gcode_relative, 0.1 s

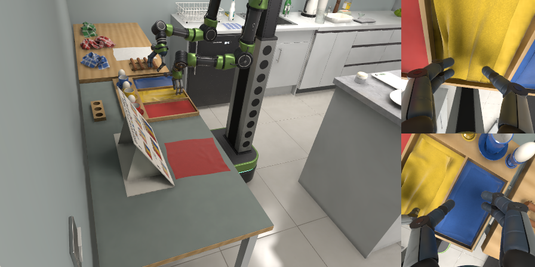R 530 -103 933, 40 12 -91, 54 -83 12, 49, tips 0 -33 146, 12 32 147, -12 32 147. L 430 51 841, -1 3 -100, 5 -100 -3, 50, tips 0 35 145, 12 -33 147, -12 -33 146. Base. Camera 925 1543 1685, -34 -73 -60, -93 36 8

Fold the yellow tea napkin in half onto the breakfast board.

T1 G91 G1 X0.0 Y0.0 Z0.0 A0.0 B0.0 C0.0 S49.1
T2 G91 G1 X0.3 Y0.9 Z-1.5 A0.0 B0.0 C0.0 S50.8
